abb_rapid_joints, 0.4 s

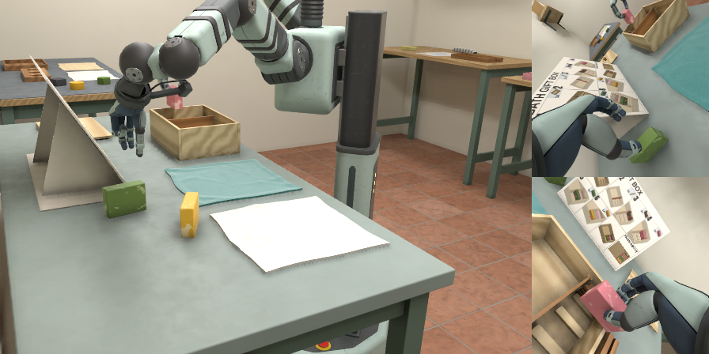R joints 139 5 55 108 24 -6 -29, 445 93 149, 1 1 -100, 64 77 1, 20, tips 13 22 105, 18 55 105, 3 54 105, -11 53 102. L joints 170 56 -81 64 -79 -56 -52, 257 619 135, 0 -1 -100, -81 59 0, 46, tips 13 -10 104, 20 -68 106, 5 -69 106, -8 -34 55. Torso joints 656. Base. Camera -284 1452 423, 29 -90 -34, -95 -31 2
T_ROB_R: MoveAbsJ [139.1,4.5,54.7,107.9,24.1,-5.8,-28.6], vmax, fine, tool0;
T_ROB_R: g_MoveTo 19.7;
T_ROB_R: Set_thumb [12.9,22.0,104.6];
T_ROB_R: Set_index [17.9,54.7,105.1];
T_ROB_R: Set_middle [3.4,54.0,105.3];
T_ROB_R: Set_ring [-10.8,53.2,102.3];
T_ROB_L: MoveAbsJ [169.9,55.6,-81.2,63.6,-79.0,-55.7,-51.7], vmax, fine, tool0;
T_ROB_L: g_MoveTo 46.0;
T_ROB_L: Set_thumb [12.6,-10.1,104.5];
T_ROB_L: Set_index [19.6,-68.4,105.6];
T_ROB_L: Set_middle [5.4,-68.9,105.5];
T_ROB_L: Set_ring [-8.1,-33.7,55.2];
Set_torso [656.1];
Set_base [0.0,0.0,0.0];

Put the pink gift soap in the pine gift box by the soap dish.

T_ROB_R: MoveAbsJ [138.2,2.8,55.1,107.6,24.1,-4.4,-27.6], vmax, fine, tool0;
T_ROB_R: g_MoveTo 5.1;
T_ROB_R: Set_thumb [12.8,41.9,98.5];
T_ROB_R: Set_index [17.3,45.1,102.2];
T_ROB_R: Set_middle [4.1,47.2,102.4];
T_ROB_R: Set_ring [-10.4,49.8,101.2];
T_ROB_L: MoveAbsJ [165.4,63.5,-75.7,56.4,-74.3,-54.7,-53.8], vmax, fine, tool0;
T_ROB_L: g_MoveTo 46.1;
T_ROB_L: Set_thumb [12.7,-10.3,104.4];
T_ROB_L: Set_index [19.6,-68.5,105.7];
T_ROB_L: Set_middle [5.4,-69.0,105.5];
T_ROB_L: Set_ring [-8.1,-33.7,54.8];
Set_base [0.0,-0.2,0.0];
